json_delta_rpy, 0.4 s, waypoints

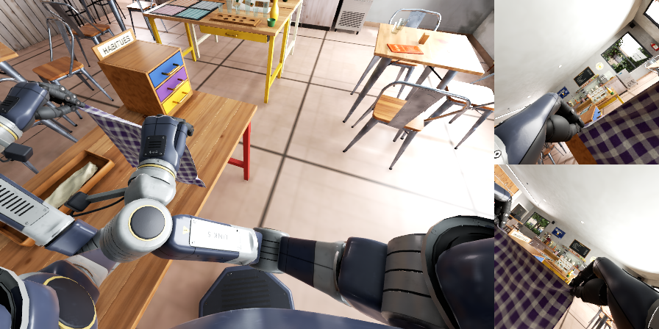R 417 134 361, 74 -4 -67, 67 -3 74, 0, tips 15 47 125, 24 53 127, 2 48 126, -12 45 120, -27 49 109. L 546 391 363, 71 -24 -67, -63 22 -75, 0, tips 10 -47 123, 21 -49 125, 3 -53 127, -11 -44 120, -28 -49 109. Base. Head -6 54. Camera 105 -5 661, 58 -6 -81, -10 -100 0

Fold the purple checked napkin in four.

{"right": {"position": {"x": 0.0, "y": 0.0, "z": -0.1}, "thumb": {"thumb_x": 3.3, "thumb_y": 29.5, "thumb_z": -14.4}, "index": {"index_x": -5.2, "index_y": -21.7, "index_z": -9.7}, "middle": {"middle_x": 2.5, "middle_y": -9.4, "middle_z": -5.2}, "ring": {"ring_x": 0.0, "ring_y": 0.1, "ring_z": 0.0}}, "left": {"position": {"x": 0.2, "y": 0.5, "z": -0.2}, "thumb": {"thumb_x": 8.3, "thumb_y": -26.1, "thumb_z": -13.2}, "index": {"index_x": -1.4, "index_y": 14.9, "index_z": -6.5}, "middle": {"middle_x": 1.8, "middle_y": 11.6, "middle_z": -6.0}, "ring": {"ring_x": 0.0, "ring_y": 0.1, "ring_z": 0.0}, "little": {"little_x": 0.1, "little_y": 0.0, "little_z": 0.0}}, "base": {"forward": 0.0, "left": 0.2, "turn_left": 0.0}}
